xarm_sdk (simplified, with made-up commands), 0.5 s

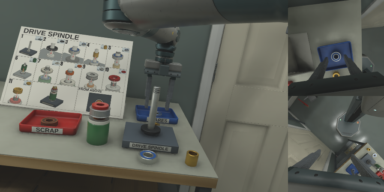R 371 -240 1244, 0 0 -100, 0 100 0, 128. L 678 21 927, 0 0 -100, -55 -84 0, 66. Base. Camera 79 562 1173, 76 -60 -26, -59 -80 13
right.set_servo_cartesian([371.4, -240.0, 1243.7, 179.9, -0.1, -180.0])
right.set_gripper_position(850)
left.set_servo_cartesian([677.9, 20.6, 927.4, 180.0, 0.1, -33.4])
left.set_gripper_position(440)
base.move(0.0, 0.0, 0.0)

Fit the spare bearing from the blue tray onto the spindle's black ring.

right.set_servo_cartesian([371.5, -239.9, 1243.7, 179.9, -0.1, -180.0])
left.set_servo_cartesian([676.7, 22.7, 900.7, 179.9, 0.0, -33.4])
